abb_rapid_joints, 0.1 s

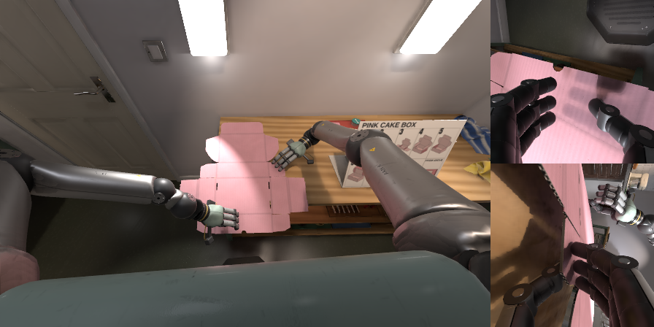R joints 73 21 -133 30 -22 98 12, 557 -189 877, -47 80 -38, -35 22 91, 0, tips 0 -10 146, 23 7 147, 0 8 147, -23 10 147. L joints 78 44 -124 125 -26 -17 60, 324 45 828, -2 -53 -85, 3 85 -53, 37, tips 0 28 145, 23 -26 147, 0 -26 147, -23 -26 147. Torso joints 784. Base. Head -4 54. Camera 128 -5 1501, 58 -4 -81, -7 -100 0
T_ROB_R: MoveAbsJ [72.9,21.3,-132.6,29.6,-22.2,98.0,11.7], vmax, fine, tool0;
T_ROB_R: g_MoveTo 0.5;
T_ROB_R: Set_thumb [0.0,-10.1,145.9];
T_ROB_R: Set_index [23.0,7.1,147.1];
T_ROB_R: Set_middle [0.0,8.0,147.5];
T_ROB_R: Set_ring [-23.0,9.6,147.3];
T_ROB_L: MoveAbsJ [78.2,44.3,-123.6,125.2,-26.2,-16.8,59.7], vmax, fine, tool0;
T_ROB_L: g_MoveTo 36.7;
T_ROB_L: Set_thumb [0.0,28.0,144.9];
T_ROB_L: Set_index [23.0,-26.3,146.7];
T_ROB_L: Set_middle [0.0,-26.3,146.7];
T_ROB_L: Set_ring [-23.0,-26.3,146.7];
Set_torso [784.2];
Set_base [0.0,0.0,0.0];
Set_head [-3.9,53.9];

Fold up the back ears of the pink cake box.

T_ROB_R: MoveAbsJ [72.8,21.2,-132.6,29.5,-22.2,98.1,11.7], vmax, fine, tool0;
T_ROB_R: g_MoveTo 0.0;
T_ROB_R: Set_thumb [0.0,19.9,126.9];
T_ROB_R: Set_index [23.0,-5.9,140.1];
T_ROB_R: Set_middle [0.0,-6.0,139.5];
T_ROB_R: Set_ring [-23.0,-6.5,139.3];
T_ROB_L: MoveAbsJ [78.1,44.3,-123.6,125.0,-26.1,-16.7,59.6], vmax, fine, tool0;
T_ROB_L: g_MoveTo 38.9;
T_ROB_L: Set_thumb [0.0,30.3,145.1];
T_ROB_L: Set_index [23.0,-26.5,145.9];
T_ROB_L: Set_middle [0.0,-26.5,145.9];
T_ROB_L: Set_ring [-23.0,-26.5,145.9];
Set_base [0.0,-0.1,0.0];
